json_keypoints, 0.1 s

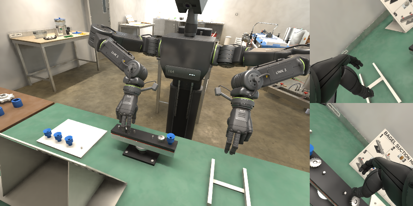R 566 -86 151, 0 0 -100, 100 10 0, 46, tips 13 10 104, 19 69 105, 5 69 105, -9 34 55, -18 33 50. L 533 253 168, 0 0 -100, -100 -4 0, 66, tips 12 0 105, 20 -78 106, 5 -79 105, -8 -34 55, -18 -33 50. Base. Camera 1001 157 537, -82 -29 -50, -36 93 5
{"right": {"points": [565.4, -85.8, 270.9, 533.1, -89.0, 150.8, 598.4, -82.5, 151.0], "thumb": [12.6, 10.4, 104.2], "index": [19.4, 68.6, 105.3], "middle": [5.5, 68.6, 105.0], "ring": [-8.6, 33.8, 55.3], "little": [-18.1, 33.1, 49.9]}, "left": {"points": [532.8, 253.3, 288.5, 490.2, 251.5, 168.3, 576.3, 254.8, 168.6], "thumb": [12.4, 0.2, 104.6], "index": [19.8, -78.3, 105.5], "middle": [5.2, -78.9, 105.4], "ring": [-8.1, -34.1, 55.2], "little": [-17.9, -32.8, 50.0]}, "base": [0.0, 0.0, 0.000]}

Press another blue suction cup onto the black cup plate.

{"right": {"points": [581.2, -151.9, 261.3, 548.5, -153.2, 141.2, 614.2, -150.7, 141.3], "middle": [5.5, 68.4, 105.0], "ring": [-8.7, 33.8, 55.4], "little": [-18.1, 33.1, 50.0]}, "left": {"points": [532.8, 252.9, 288.5, 490.2, 251.4, 168.4, 576.1, 254.6, 168.7], "thumb": [12.5, 0.1, 104.7], "index": [19.9, -78.1, 105.5], "middle": [5.1, -79.4, 105.3], "ring": [-8.1, -34.2, 55.2], "little": [-17.5, -33.4, 49.2]}}
